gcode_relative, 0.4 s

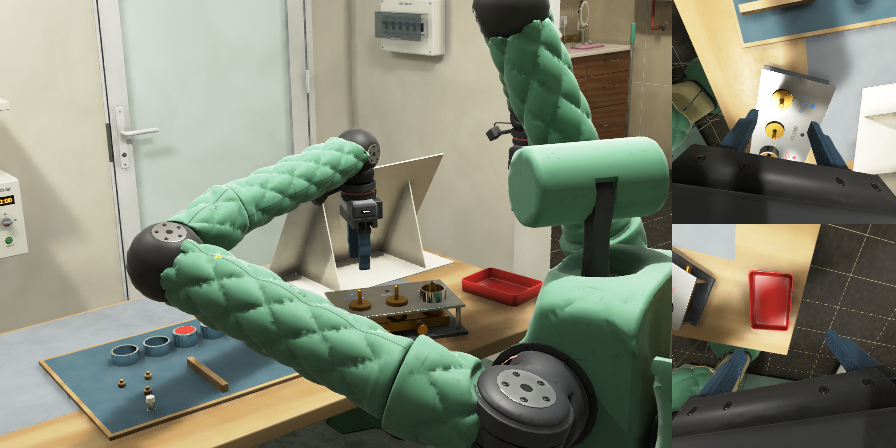R 398 -559 213, 0 0 -100, 9 -100 0, 110. L 577 -175 167, 0 0 -100, 74 -67 0, 69. Camera -335 1214 737, 55 -79 -29, -83 -56 -3

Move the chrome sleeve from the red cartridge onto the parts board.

T2 G91 G1 X-48.8 Y-51.4 Z7.1 A0.1 B0.0 C0.0 S69.3
